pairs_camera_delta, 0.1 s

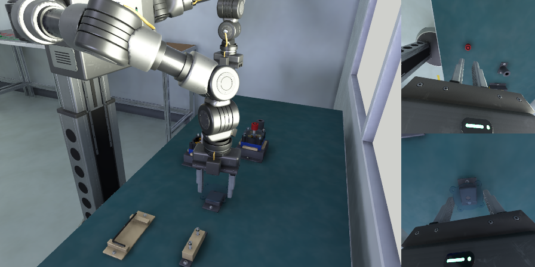R 38 145 743, -1 88 47, 97 13 -23, 67. L 108 -209 1181, -1 88 47, 85 25 -46, 20. Base. Camera 515, 1 -88 -47

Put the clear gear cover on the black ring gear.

R: position x=-2 y=-27 z=+0 rotation rx=+0.0 ry=+0.0 rz=+0.1 grip=-10 | L: position x=+0 y=+0 z=+0 rotation rx=+0.1 ry=+0.0 rz=+0.0 | base forward=+0 left=+0 turn_left=+0.0
